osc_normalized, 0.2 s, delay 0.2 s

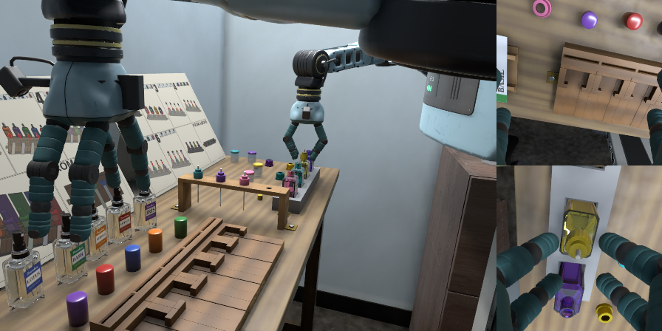R 316 -313 87, 0 0 -100, 100 -5 0, 29, tips 19 -22 131, 19 22 131, -19 22 131, -19 -22 131. L 538 284 165, 0 0 -100, 0 -100 0, 112, tips 19 66 131, 19 -66 131, -19 -66 131, -19 66 131. Base. Camera 349 613 301, 11 -96 -27, -99 -13 4

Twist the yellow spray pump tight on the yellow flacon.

[0.007, 0.000, 0.002, 0.002, 0.003, 0.100, 0.50, 0.000, 0.000, 0.000, 0.000, 0.000, 0.000, 0.000, 0.000, 0.000, 0.000, 0.000, 0.000, 0.000, 0.000, 0.000, 0.000, 0.000, 0.000, -1.00, 0.000, 0.000, 0.000, 0.000, 0.000, 0.000, 0.000, 0.000, 0.000, 0.000, 0.000, 0.000, 0.000, 0.000, 0.000]
